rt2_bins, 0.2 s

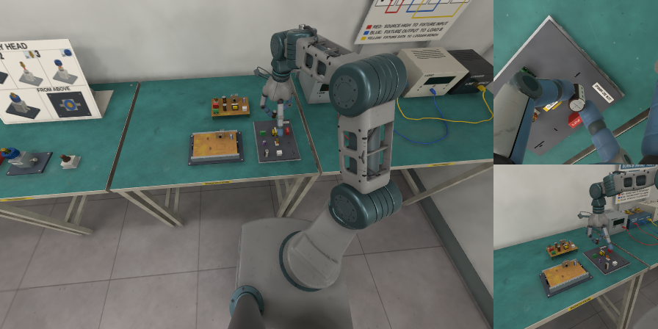R 585 96 85, 1 0 -100, 18 -98 0, 14, tips 0 -16 157, 107 0 151, 0 17 158, -114 0 146. Camera 7 168 642, 50 4 -86, 7 -100 0

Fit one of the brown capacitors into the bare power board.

0 125 136 139 128 128 145 255 128 128 128 128 128 128 128 128 128 128 128 128
